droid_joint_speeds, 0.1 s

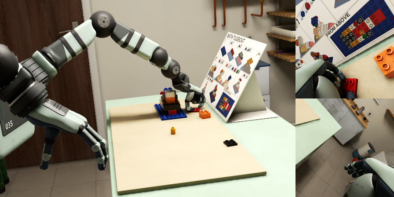R joints 158 69 53 103 77 -15 -68, 463 -371 213, 0 0 -100, 98 21 0, 81, tips 13 -10 103, 18 89 104, 3 89 105, -11 90 102. L joints 131 32 -6 79 24 -7 3, 563 525 18, 0 0 -100, -67 -74 0, 16, tips 14 -19 91, 14 -58 92, 5 -37 59, -8 -34 53. Torso joints 602. Base. Camera 748 -957 490, -23 94 -27, 97 22 -8

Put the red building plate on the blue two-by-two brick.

[0.01, 0.01, 0.00, 0.01, 0.01, 0.00, 0.00, 0.00, 0.000, 0.000, 0.000, 0.000, 0.000, 0.000, 0.000, 0.000, 0.000, 0.000, 0.000, 0.000, 0.16, -0.03, -0.04, 0.03, 0.05, -0.10, -0.04, 0.98, -0.002, -0.018, -0.003, 0.001, 0.010, -0.006, 0.000, 0.000, 0.000, 0.000, -0.005, -0.011, 0.000, 0.000, 0.000, 0.00]
